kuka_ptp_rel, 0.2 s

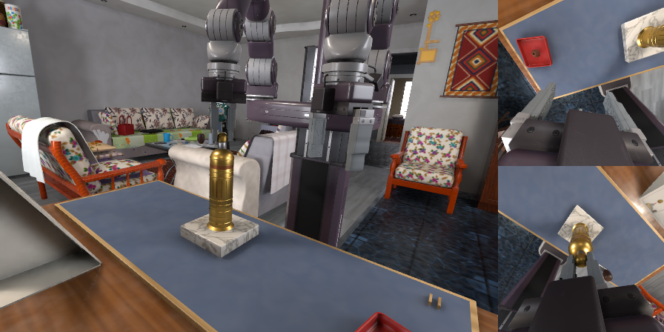R joints -25 33 19 83 0 45 -23, 468 12 265, 0 -1 -100, 74 -67 0, 23. L joints 9 21 30 91 -1 38 -39, 452 265 256, 0 0 -100, -51 -86 0, 94. Torso joints 810. Base. Camera 894 413 344, -78 -58 -25, -61 79 5

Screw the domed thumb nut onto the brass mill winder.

R: PTP_REL {A1 0.06, A2 -0.37, A3 0.31, A4 0.25, A5 0.37, A6 -0.43, A7 23.33}
R: GRIP(17.5)
